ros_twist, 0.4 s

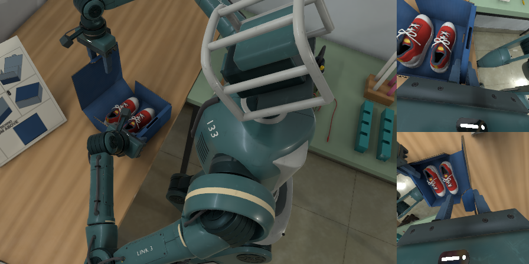R 483 -203 995, -8 3 -100, 92 -39 -8, 46. L 322 -72 855, -28 -65 -71, -92 39 2, 13. Base. Camera 144 511 1838, 1 -56 -83, -97 -21 13

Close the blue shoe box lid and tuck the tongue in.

right_twist: {linear: {x: 0.030, y: 0.046, z: -0.001}, angular: {x: 0.00, y: 0.00, z: 0.10}}
right_gripper: {position: 0.046}
left_twist: {linear: {x: 0.016, y: 0.030, z: 0.000}, angular: {x: 0.01, y: 0.01, z: 0.10}}
left_gripper: {position: 0.000}
cmd_vel: {linear: {x: -0.012, y: 0.002}, angular: {z: -0.105}}
